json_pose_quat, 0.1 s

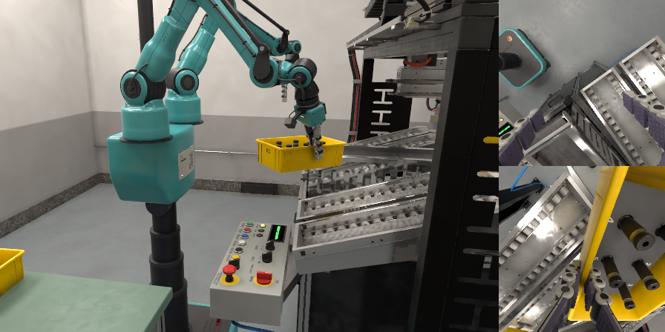R 590 -194 1142, 20 32 -93, -61 78 14, 6. L 457 576 1221, 0 0 -100, 42 91 0, 116. Camera 573 -1308 1404, -16 95 -27, 99 17 1
{"right": {"position": [0.590, -0.194, 1.142], "rotation": [0.147, -0.307, 0.932, 0.124], "gripper": 0.006}, "left": {"position": [0.457, 0.576, 1.221], "rotation": [0.001, 0.215, 0.977, -0.002], "gripper": 0.116}}

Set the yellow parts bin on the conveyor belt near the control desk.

{"right": {"position": [0.627, -0.129, 1.150], "rotation": [0.154, -0.257, 0.946, 0.124], "gripper": 0.000}}
